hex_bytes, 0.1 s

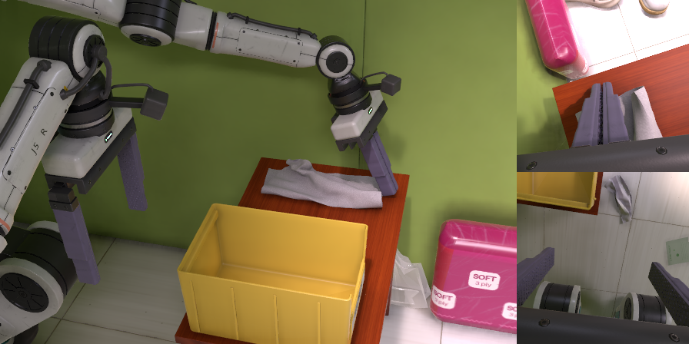R -214 554 634, 0 100 0, -28 0 -96, 128. L 189 739 945, 37 91 -19, -44 0 -90, 2. Camera 1107, -3 59 81, 100 6 0

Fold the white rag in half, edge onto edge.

800800800800800800000800800800800800800F3E
